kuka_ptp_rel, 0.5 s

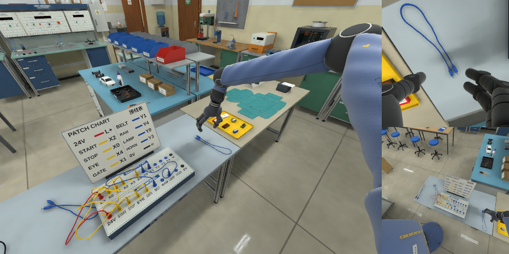R joints 107 26 -126 85 -52 14 47, 922 -141 133, 13 14 -98, -27 96 10, 79, tips 0 -51 176, 15 50 178, -15 50 178. Torso joints 723. Base. Head -2 38. Camera 145 -9 751, 78 -2 -62, -3 -100 0

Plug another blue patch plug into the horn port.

PTP_REL {A1 -4.06, A2 -5.45, A3 -0.95, A4 -7.56, A5 2.53, A6 6.23, A7 -27.26}
GRIP(79.7)
